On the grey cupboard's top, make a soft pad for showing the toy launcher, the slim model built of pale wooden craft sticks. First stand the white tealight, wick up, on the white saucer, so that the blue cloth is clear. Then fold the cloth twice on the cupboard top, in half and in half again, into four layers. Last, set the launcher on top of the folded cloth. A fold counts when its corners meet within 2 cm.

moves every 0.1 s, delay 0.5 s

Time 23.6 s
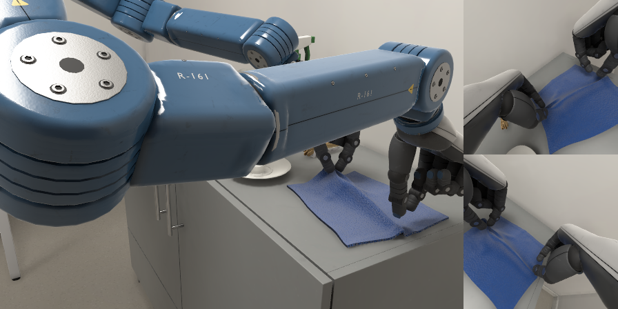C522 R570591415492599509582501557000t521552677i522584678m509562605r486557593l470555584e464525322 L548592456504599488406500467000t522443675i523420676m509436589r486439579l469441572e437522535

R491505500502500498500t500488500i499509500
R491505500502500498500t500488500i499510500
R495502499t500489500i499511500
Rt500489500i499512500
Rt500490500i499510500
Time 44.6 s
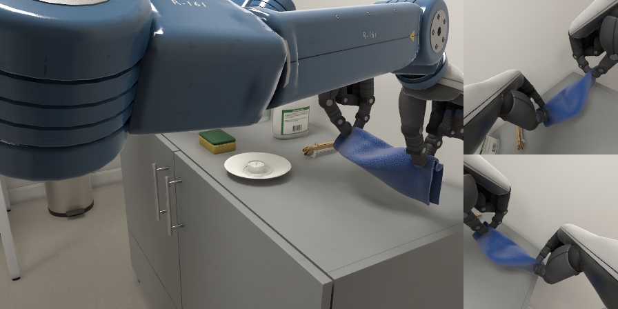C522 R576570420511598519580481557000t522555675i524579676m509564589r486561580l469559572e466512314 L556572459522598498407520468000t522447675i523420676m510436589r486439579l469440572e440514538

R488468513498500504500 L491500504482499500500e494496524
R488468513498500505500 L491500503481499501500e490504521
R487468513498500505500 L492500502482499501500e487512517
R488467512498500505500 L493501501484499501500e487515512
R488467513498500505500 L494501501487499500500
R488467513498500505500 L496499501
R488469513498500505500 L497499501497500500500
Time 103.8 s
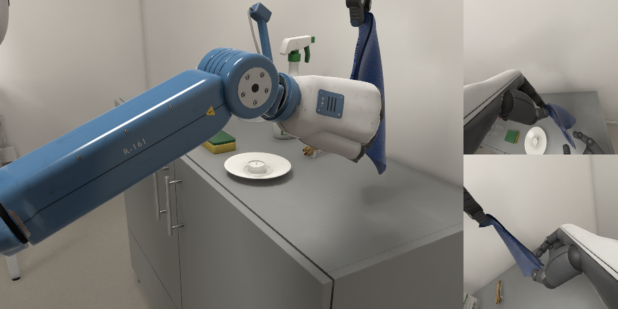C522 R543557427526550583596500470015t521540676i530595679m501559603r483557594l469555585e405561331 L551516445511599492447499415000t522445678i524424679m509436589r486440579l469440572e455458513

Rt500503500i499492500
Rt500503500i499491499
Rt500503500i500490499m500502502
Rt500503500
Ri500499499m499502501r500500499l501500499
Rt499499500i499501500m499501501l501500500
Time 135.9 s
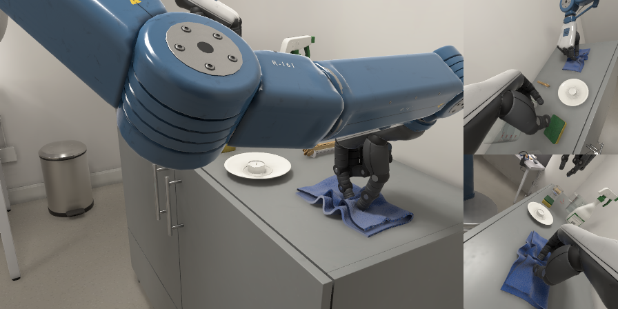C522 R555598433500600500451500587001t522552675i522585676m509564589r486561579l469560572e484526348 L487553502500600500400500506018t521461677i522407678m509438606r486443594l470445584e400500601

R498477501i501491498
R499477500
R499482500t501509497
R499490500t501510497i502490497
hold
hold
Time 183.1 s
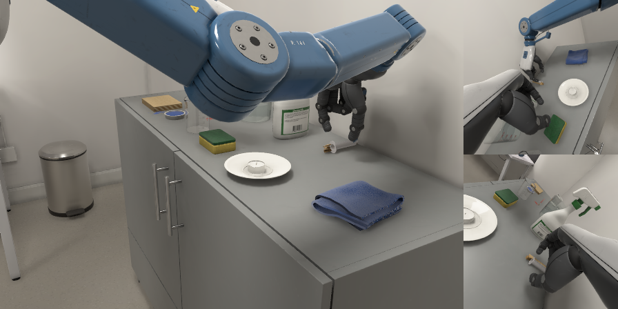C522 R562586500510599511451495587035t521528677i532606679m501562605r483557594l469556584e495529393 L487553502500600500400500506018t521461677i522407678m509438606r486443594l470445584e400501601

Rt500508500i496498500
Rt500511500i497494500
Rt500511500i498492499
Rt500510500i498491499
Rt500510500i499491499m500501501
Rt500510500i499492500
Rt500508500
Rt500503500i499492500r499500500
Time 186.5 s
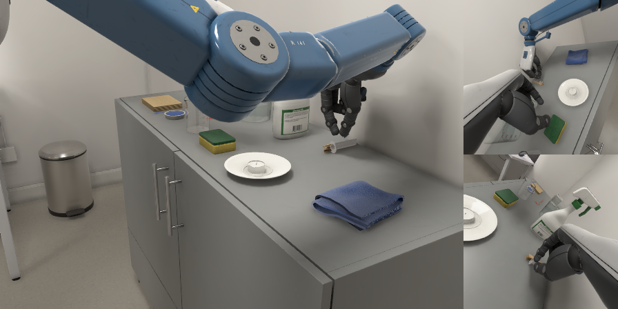C522 R562586500510599511451495587000t522557675i531577677m501562605r484557593l469555584e495529393 L487553502500600500400500506018t521461677i522407678m509438606r486443594l470445584e400501601

Rt499479502i497518502m499500503r499500503l501500502
Rt499469502i499528502m500501504r500500503l502498504
Rt500473502i500525502m500501504r500500503l501499504
Rt500485500m500500503r500500503
Rt500495500
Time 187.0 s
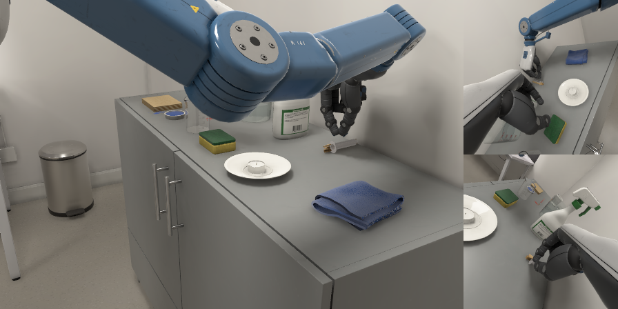C522 R562586500510599511451495587000t522560675i533575676m501561599r484557588l469557579e495529393 L487553502500600500400500506018t521461677i522407678m509438606r486443594l470445584e400501601

Ri498501500m499500502
Ri497500500
Ri497500500
hold
hold
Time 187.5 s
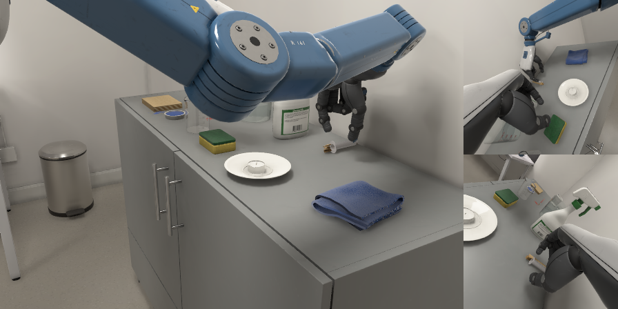C522 R562586500510599511451495587034t521528677i532605679m501562604r484557594l469555584e495529393 L487553502500600500400500506018t521461677i522407678m509438606r486443594l470445584e400501601

Rt500497500i498502500
Rt500493500i498506500
Rt500490500i498509500r501500500
Rt500489500i498510500
Rt500489500i498510500
Rt500489500i498510499r499500500
Rt500489500i498510499
Rt500489500i498510500
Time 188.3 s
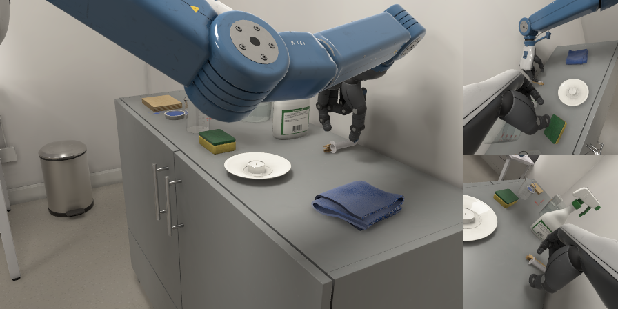C522 R562586500510599511451495587045t521521677i529613679m501562605r484557594l469555584e495529393 L487553502500600500400500506018t521461677i522407678m509438606r486443594l470445584e400501601

Rt500489500i498510500r501500500
Rt500489500i499510500
Rt500490500i499509500
Rt500490499i499510499r499500500
Rt500492498i498507498l501500500
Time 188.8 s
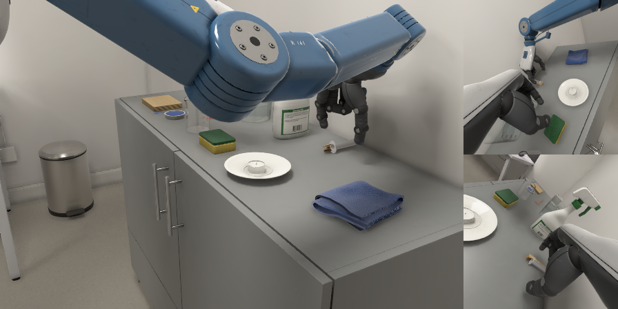C522 R562586500510599511451495587069t521505677i526628678m501562605r484557594l469555584e495529393 L487553502500600500400500506018t521461677i522407678m509438606r486443594l470445584e400501601

hold
hold
hold
Rm500500501
hold
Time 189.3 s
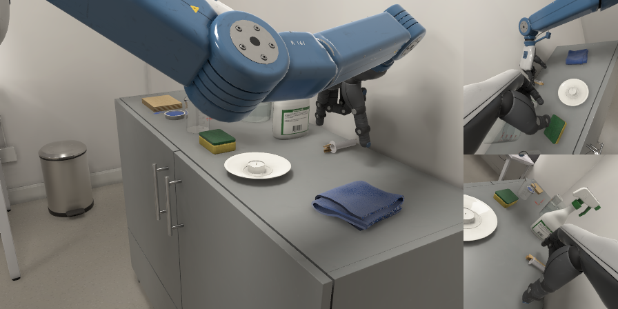C522 R562586500510599511451495587096t521487676i525647677m501561605r484557594l469555584e495529393 L487553502500600500400500506018t521461677i522407678m509438606r486443594l470445584e400501601

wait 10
Rr501500500
hold
hold
hold
hold
hold
hold
Rm501501500
hold
hold
Ri498501499
Rm500500501
hold
hold
hold
hold
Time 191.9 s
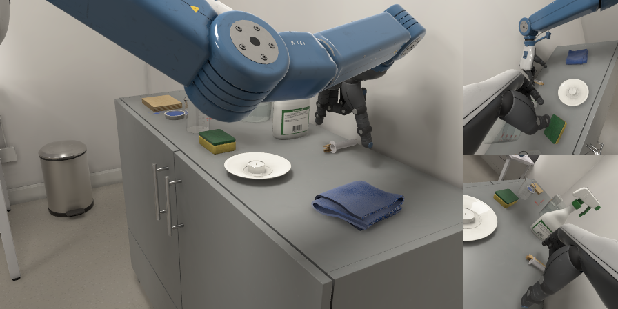C522 R562586500510599511451495587099t521484675i524647677m502562605r485557594l469555584e495529393 L487553502500600500400500506018t521461677i522407678m509438606r486443594l470445584e400501601

hold
hold
Rr501500500
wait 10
R503499494499500499500
R508500488497500499500
R511503483497501498500
R510506483497501499500
R508509486
R505509491499500499500
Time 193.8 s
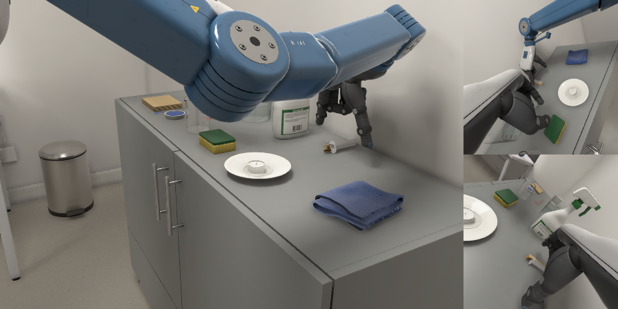C522 R562586499511599511451496587098t521484675i524645677m502561604r485557594l469555584e495529393 L487553502500600500400500506018t521461677i522407678m509438606r486443594l470445584e400501601

R501507496
hold
hold
hold
hold
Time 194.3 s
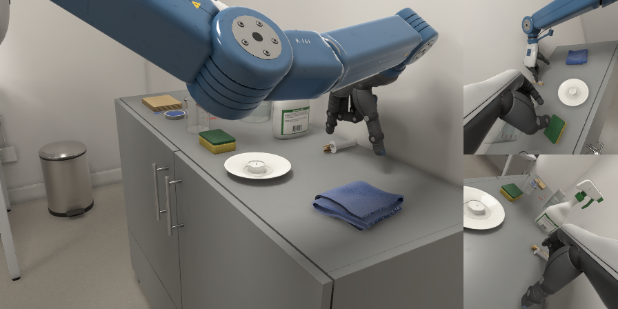C522 R567589492512599507452500588098t521484675i524645677m502561604r485557594l469555584e496527391 L487553502500600500400500506018t521461677i522407678m509438606r486443594l470445584e400501601

hold
Rr499500500
Rm501501501
hold
hold
Rm500501501
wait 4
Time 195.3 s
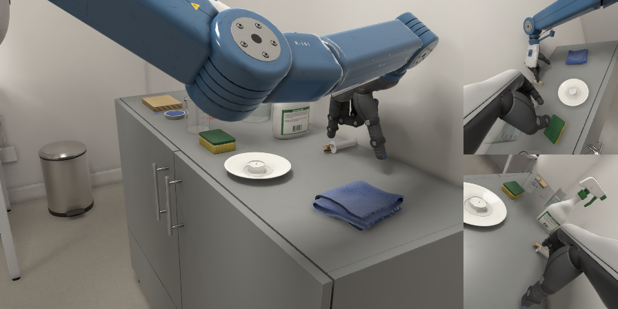C522 R568590491513599507452500588098t521484675i523644678m503561605r485557594l469555584e496528391 L487553502500600500400500506018t521461677i522407678m509438606r486443594l470445584e400501601

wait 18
Rm501501501
hold
hold
hold
hold
hold
hold
hold
hold
hold
hold
hold
hold
Rm501501501
hold
hold
hold
hold
hold
hold
hold
Rm501500501
hold
hold
R498500500i499505498
R498501499
R498503499m501501500
R499502500
R498501500
hold
hold
Ri499506498m501500500
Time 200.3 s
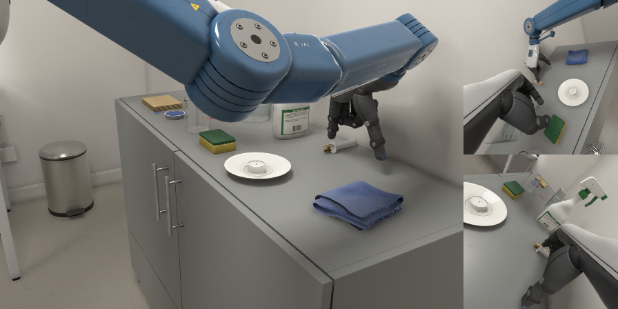C522 R567591491513599507452500588097t521484675i522644678m505561605r485557594l469555584e496528391 L487553502500600500400500506018t521461677i522407678m509438606r486443594l470445584e400501601

R499499500
Ri500504498
Rm501500500
hold
R499499501
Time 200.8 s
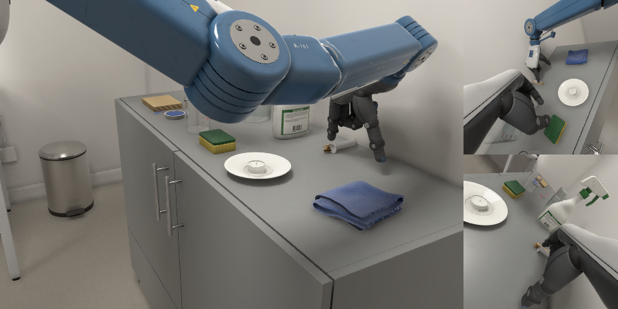C522 R567592491513599507452500588098t521484675i522645678m506562605r485557594l469555584e495528391 L487553502500600500400500506018t521461677i522407678m509438606r486443594l470445584e400501601

R499500500i500506498
R499500499i500508497m501500500
R500500497i500508497
R501499497
R501499497i500507497
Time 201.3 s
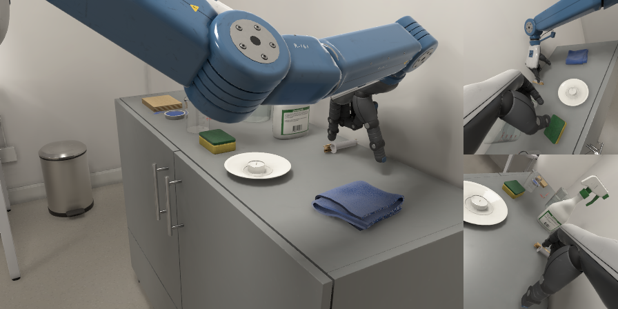C522 R567592491513599507452500588097t521484675i522643678m508562605r485557594l469555584e495528391 L487553502500600500400500506018t521461677i522407678m509438606r486443594l470445584e400501601

R501499496
R501499496
R501499496
R501500496i500506497
R501500496
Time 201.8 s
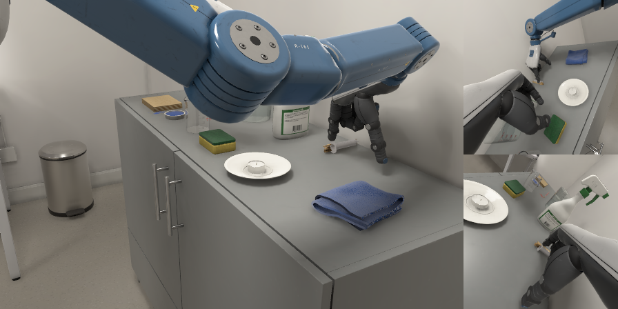C522 R568592490512599507452500588099t521484675i522647677m509562605r485557594l469555584e496528391 L487553502500600500400500506018t521461677i522407678m509438606r486443594l470445584e400501601

R501500496
R501499496
R501500496
R500500496
R500500497
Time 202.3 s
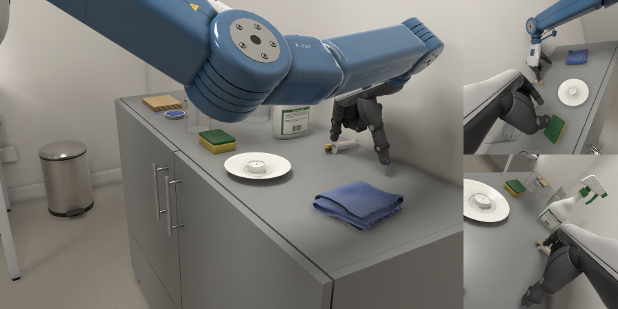C522 R569592488512599507452500588100t521484675i521648676m509562605r485557594l469555584e496528390 L487553502500600500400500506018t521461677i522407678m509438606r486443594l470445584e400501601

hold
hold
Ri501504498
hold
Ri501505498
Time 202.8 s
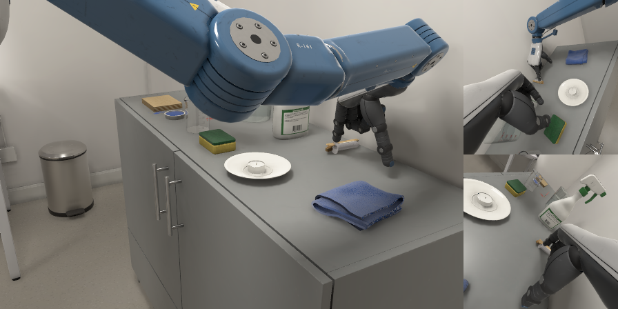C522 R570592486512599507452499588100t521484675i521649676m509562605r485557594l469555584e496528389 L487553502500600500400500506018t521461677i522407678m509438606r486443594l470445584e400501601

hold
Ri501506497
hold
hold
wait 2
Ri501506497
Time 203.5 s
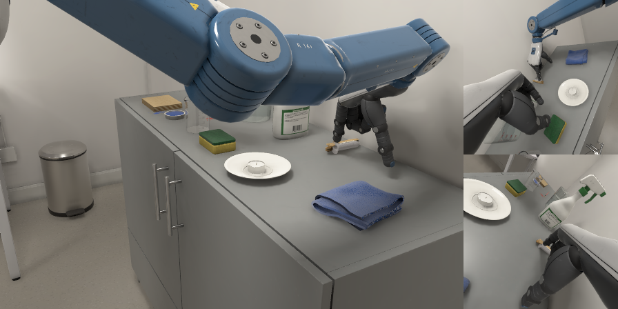C522 R571593486512599507452499588101t521484675i521650676m509562605r485557594l469555584e496528389 L487553502500600500400500506018t521461677i522407678m509438606r486443594l470445584e400501601

hold
hold
hold
hold
R499498500498500499500
R499498499497500498500
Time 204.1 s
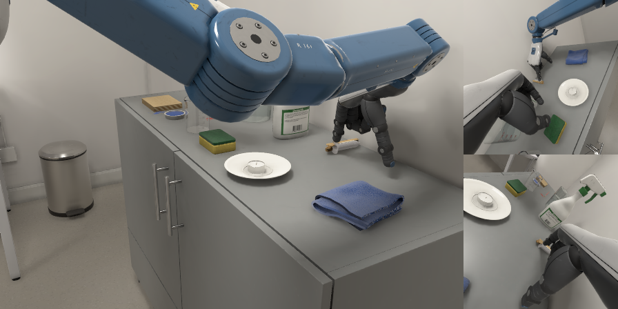C522 R571593486512599507452500588101t521484675i522651675m509562605r485557594l469555584e496528389 L487553502500600500400500506018t521461677i522407678m509438606r486443594l470445584e400501601

R499497499495500498500
R499497499494500497500
R500497499494500497500i501504498
R500498498494500496500i501503498
R500498498493500496500
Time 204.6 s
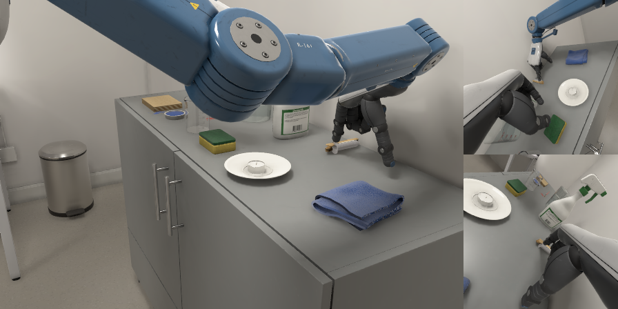C522 R571592486513599505452502588102t521484675i522652675m509562605r485557594l469555584e496527389 L487553502500600500400500506018t521461677i522407678m509438606r486443594l470445584e400501601

R499498499493500496500
R500499499493500497500
R500500498493499497500i501503498
R499499499494499497500i501504498
R499499499495500497500i501503498
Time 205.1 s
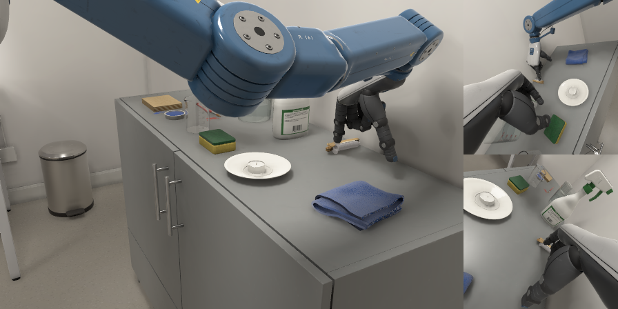C522 R571591485518598498452511587102t521484675i521652675m509562605r485557594l469555584e497525389 L487553502500600500400500506018t521461677i522407678m509438606r486443594l470445584e400501601

R499500499496500498500
hold
hold
hold
hold
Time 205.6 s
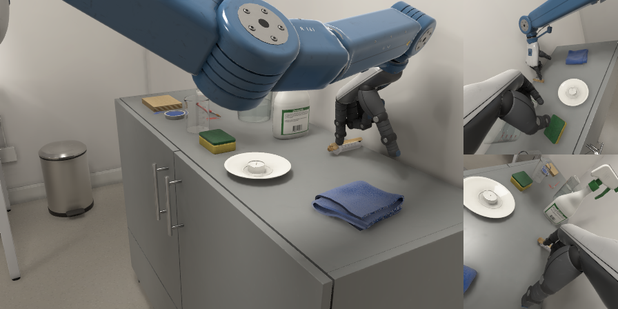C522 R572589484521597490452519586101t521484675i521650675m509562605r485557594l469555584e498524390 L487553502500600500400500506018t521461677i522407678m509438606r486443594l470445584e400501601

Ri501506497
hold
hold
Ri501506497
Ri501507497
hold
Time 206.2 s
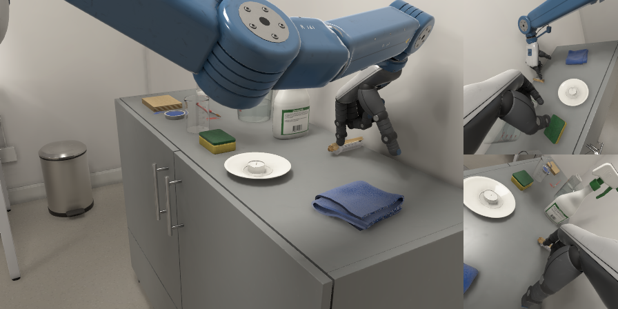C522 R572589484521597489452520586100t521484675i521649676m509562605r485557594l469555584e499523391 L487553502500600500400500506018t521461677i522407678m509438606r486443594l470445584e400501601

hold
hold
hold
R499502498500500500500
R500504496503500501500
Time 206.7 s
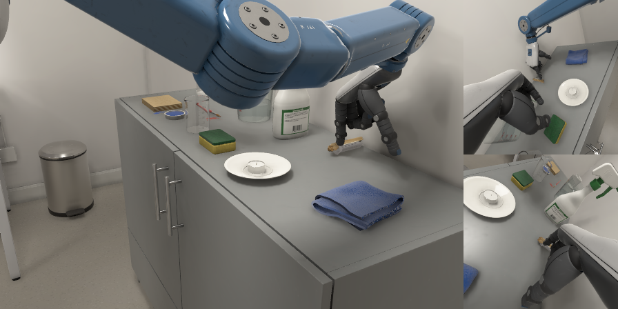C522 R572589484521597489452520586101t521484675i521651675m509562605r485557594l469555584e499523391 L487553502500600500400500506018t521461677i522407678m509438606r486443594l470445584e400501601

R502507494506501503500
R503508493508501504500
R503509493508500504500
R502509493508500503500
R501508495506500503500
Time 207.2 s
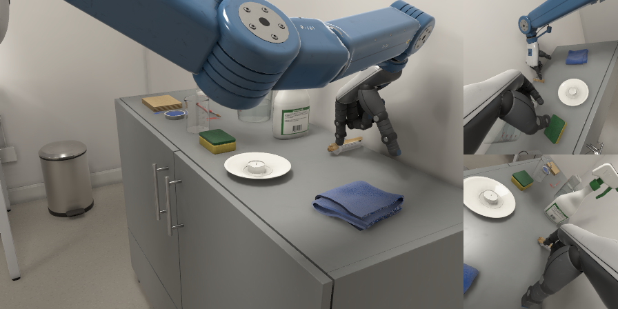C522 R572590483520598493452516586102t521484675i521651675m509562605r485557594l469555584e498524390 L487553502500600500400500506018t521461677i522407678m509438606r486443594l470445584e400501601

R501507495504500502500
R501504497502500501500
R500504497501500500500
R500503498
R500501498i499500500
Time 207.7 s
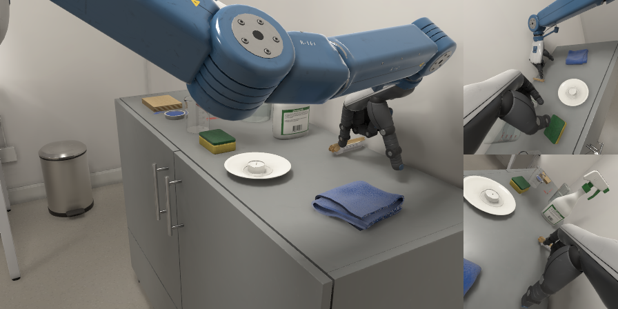C522 R574594481513599506452501588102t521484675i522651675m509562605r485557594l469555584e496527388 L487553502500600500400500506018t521461677i522407678m509438606r486443594l470445584e400501601

R500499498i499498501
hold
Ri500498501
hold
Ri500497501
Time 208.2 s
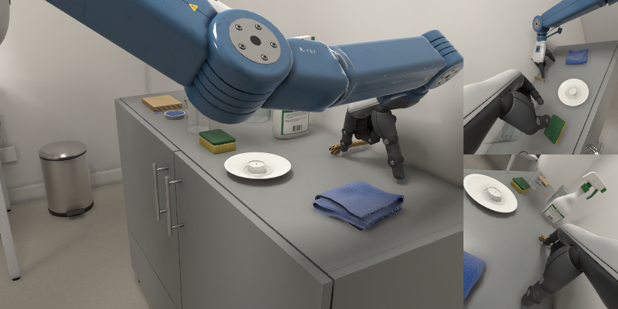C522 R574596479512599508451498587101t521484675i522650676m509562605r485557594l469555584e496528388 L487553502500600500400500506018t521461677i522407678m509438606r486443594l470445584e400501601

hold
hold
hold
Ri500502499
Ri500503499
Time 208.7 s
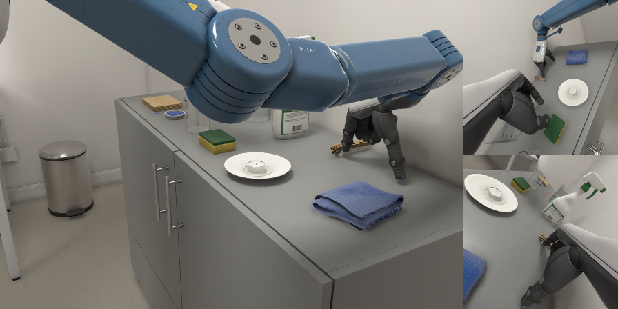C522 R575596479512599509451498587100t521484675i521647677m509562605r485557594l469555584e496528388 L487553502500600500400500506018t521461677i522407678m509438606r486443594l470445584e400501601

hold
Ri500505498
hold
hold
hold
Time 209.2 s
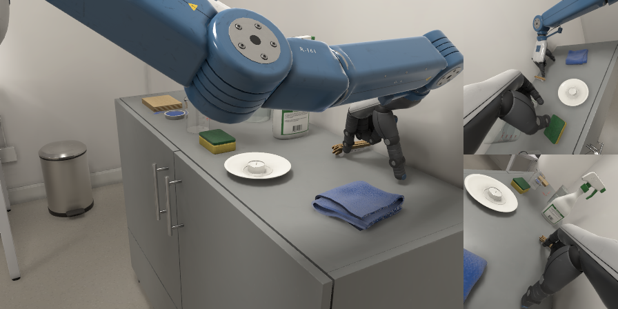C522 R575596479511599509451498587098t521484675i521645677m509562605r485557594l469555584e496528388 L487553502500600500400500506018t521461677i522407678m509438606r486443594l470445584e400501601

Ri501505498
hold
Ri501506498
hold
Ri500506498
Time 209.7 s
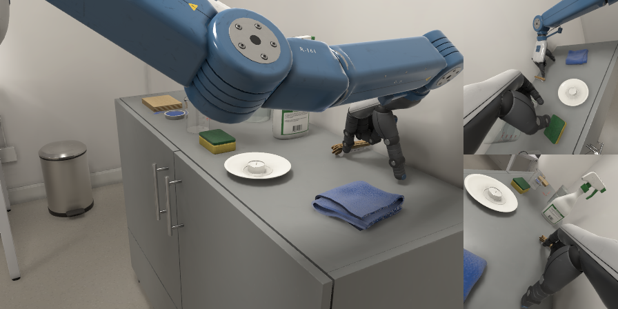C522 R575596479511599509451498587099t521484675i521646677m509562605r485557594l469555584e496528388 L487553502500600500400500506018t521461677i522407678m509438606r486443594l470445584e400501601

hold
hold
Ri500499500
hold
Ri500498501
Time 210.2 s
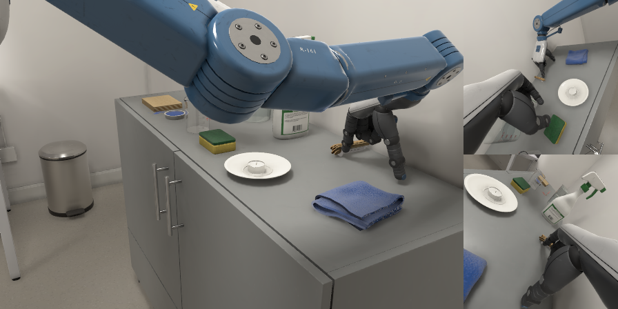C522 R575596479512599509452498587101t521484675i522650676m509562605r485557594l469555584e496528388 L487553502500600500400500506018t521461677i522407678m509438606r486443594l470445584e400501601

R498498501i500497501
R498498502
R498497503i500496501
R498497502i500497501
R497497502
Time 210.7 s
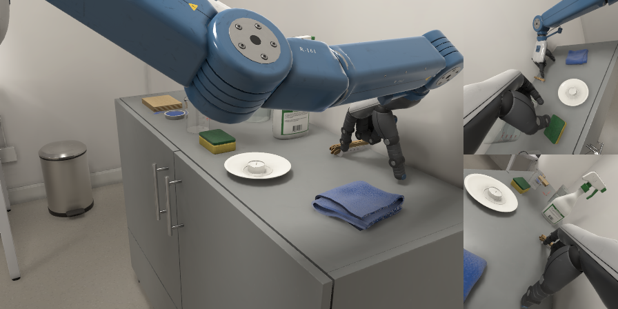C522 R574596479512599509451498587102t521484675i522652675m509562605r485557594l469555584e496528388 L487553502500600500400500506018t521461677i522407678m509438606r486443594l470445584e400501601

R497497502
R498496502
R498495501i500501500
R498495501
hold
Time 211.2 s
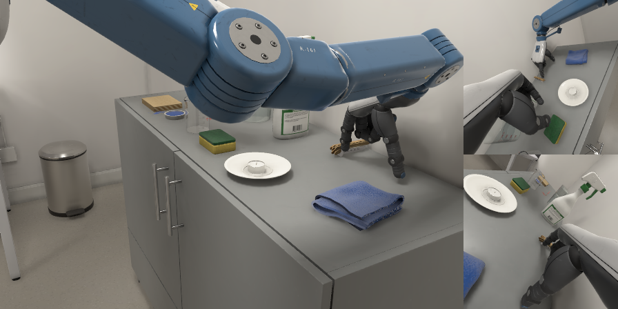C522 R574596480512599508451498587100t521484675i522648676m509562605r485557594l469555584e496528388 L487553502500600500400500506018t521461677i522407678m509438606r486443594l470445584e400501601

hold
R499498500
hold
hold
R498493497
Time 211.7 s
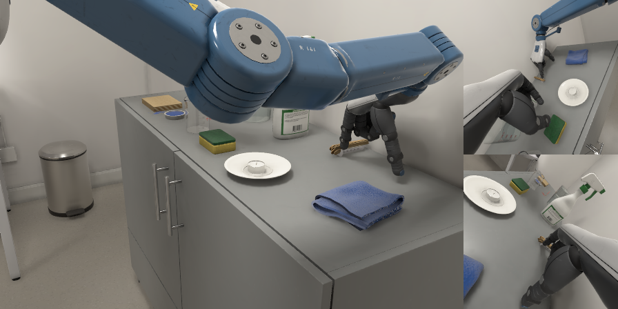C522 R574595480512599508452499587100t521484675i522649676m509562605r485557594l469555584e496527388 L487553502500600500400500506018t521461677i522407678m509438606r486443594l470445584e400501601

R499486495t500507502i499498501
R500480496t500511502i499495502
R499479500t500513501i499492502
R498478502t500511500i500491501
R498479504t500510499i500491500
R496483509501500498500t500510500i500491500
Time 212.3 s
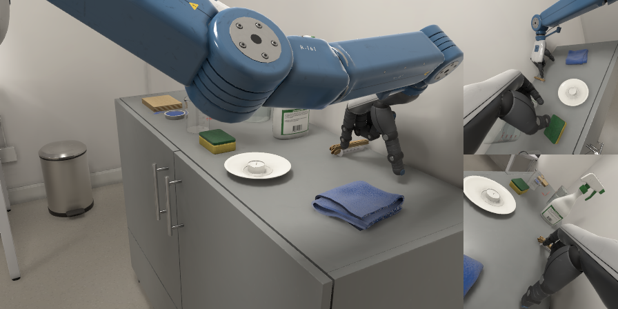C522 R574593480512599508452499587100t521484675i522649676m509562605r485557594l469555584e496527386 L487553502500600500400500506018t521461677i522407678m509438606r486443594l470445584e400501601

R494490513501500496500t500510500i500491500
R492495517502500495500t500510500i500490500
R491497519503500494500t500511500i500490500
R490499519503500494500t500510500i500490500e497505502
R491499519503500493500t500510500i500490500
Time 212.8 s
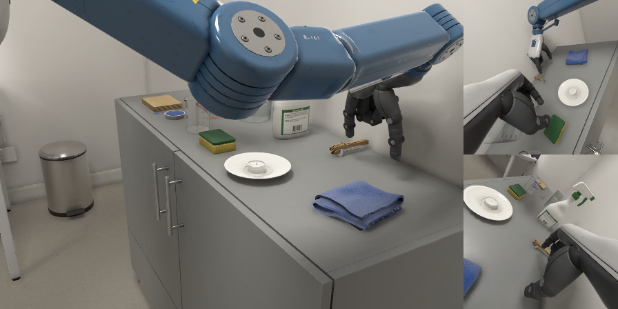C522 R574583481513599509452499588071t521505676i521633678m509562605r485557594l469555584e497525385 L487553502500600500400500506018t521461677i522407678m509438606r486443594l470445584e400501601

R492499519503500493500t500509500i500489500
R490500519503500493500t500509500i500489500
R490500519503500493500i500489500
R491500519503500494500t500501500i500496500r500500499
R494504517502500495500t500498500i500498500
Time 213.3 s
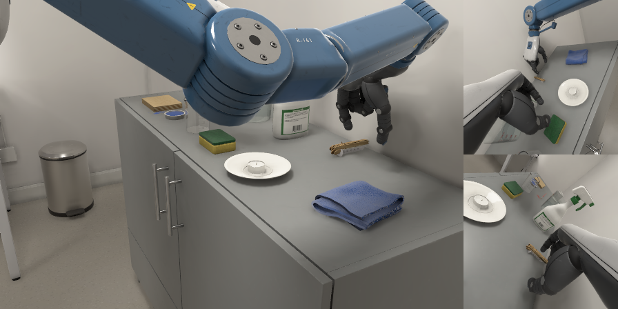C522 R571582489522597512452500588049t521520677i521618678m509562605r485557594l469555584e495528384 L487553502500600500400500506018t521461677i522407678m509438606r486443594l470445584e400501601

R496509515t500501500i500498500
R498512513t500504499i500494499
R498512512t500501500i500498500
R499507507t500501500
R498502502
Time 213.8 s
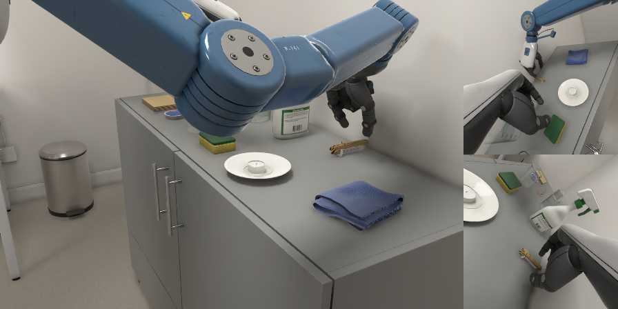C522 R568583500533593516452502588034t521528677i521604678m509562605r485557594l469555584e493532384 L487553502500600500400500506018t521461677i522407678m509438606r486443594l470445584e400501601

hold
hold
hold
R498505501502500500500
R498511502503500501500
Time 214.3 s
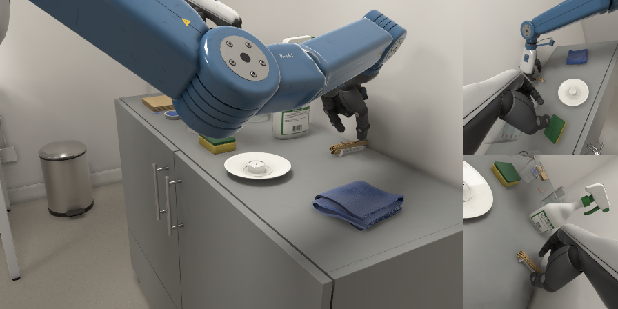C522 R568588504533593516452502588030t521530676i522602678m509562605r485557594l469555584e492533389 L487553502500600500400500506018t521461677i522407678m509438606r486443594l470445584e400501601

R497517501503500502500
R498516502
R498516500
R499513500
hold
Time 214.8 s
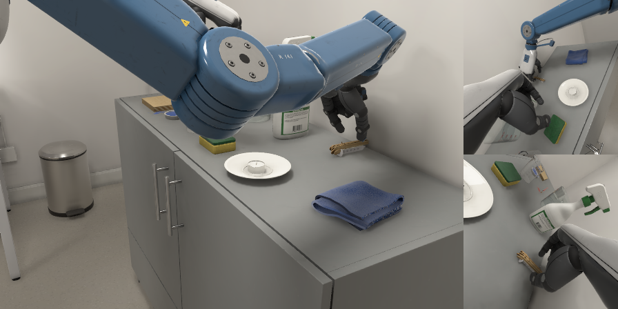C522 R567590504533593518452500588030t521531676i522602678m509562605r485557594l469555584e491535388 L487553502500600500400500506018t521461677i522407678m509438606r486443594l470445584e400501601

R499501500
hold
hold
R498498501t500501500i500497499
Rt500504500i500493499
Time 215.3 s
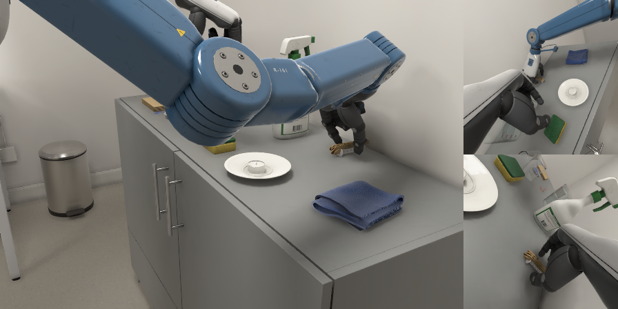C522 R567597505532593520452498588030t521531676i522602678m509562605r485557594l469555584e489537390 L487553502500600500400500506018t521461677i522407678m509438606r486443594l470445584e400501601

R498498501501500500500t500508500i500491500
Rt500510500i500490500
R499499500t500510500i500491500
Rt500503500i500496500
Rt500503500i500497500
Rt500499500i500499500
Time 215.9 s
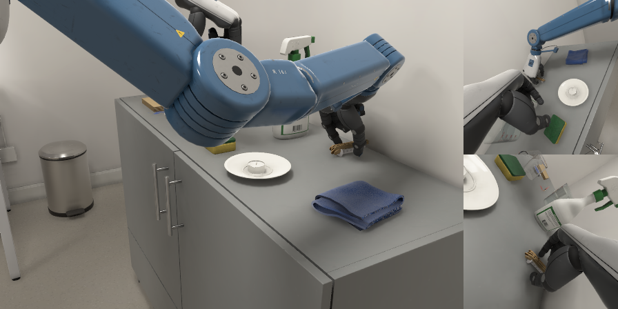C522 R567597505532593520452498588025t521533676i522598678m509562605r485557594l469555584e489537390 L487553502500600500400500506018t521461677i522407678m509438606r486443594l470445584e400501601

Rt500504499i500495499m500500499r500501499l501500499
Rt500501500i500499500m500500501r500501500l501500500
Rm500500501
Rt500503499i500497499m500500499r500500499l501500499
Rt500501500i500499500m500501500r500499500l501500501
Rt500503500i500497500m500500501
